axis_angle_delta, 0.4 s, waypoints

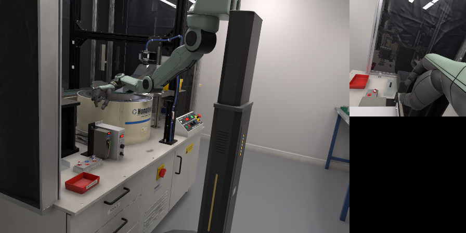R 672 -28 297, -22 48 -85, 35 85 39, 11, tips 19 35 149, 21 78 150, 8 53 89, -13 48 79. Base. Camera -388 1190 638, 41 -88 -23, -89 -44 10

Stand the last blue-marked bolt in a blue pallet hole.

position: 2.2 -4.5 2.0; rotation: -0.21 -0.98 -0.07 25.0; gripper: 1.2; thumb: 0.0 0.0 0.0; index: 0.0 0.0 0.1; middle: 0.0 0.0 0.0; ring: 0.0 0.0 0.0
base: 0.0 0.0 0.0
